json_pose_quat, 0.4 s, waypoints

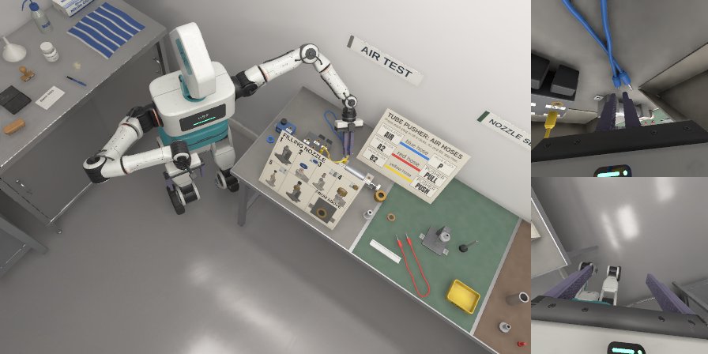R 336 -161 1061, 0 0 -100, 0 -100 0, 128. L 438 630 898, 63 -20 -75, 30 96 0, 15. Base. Camera 1068 -292 2592, -36 26 -90, 44 89 8
{"right": {"position": [0.336, -0.161, 1.061], "rotation": [0.000, -1.000, 0.000, 0.000], "gripper": 0.128}, "left": {"position": [0.438, 0.630, 0.898], "rotation": [0.351, 0.139, 0.924, -0.055], "gripper": 0.015}, "base": [0.000, 0.000, 0.000]}

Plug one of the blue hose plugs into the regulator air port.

{"left": {"position": [0.439, 0.630, 0.882], "rotation": [0.352, 0.139, 0.924, -0.054]}}
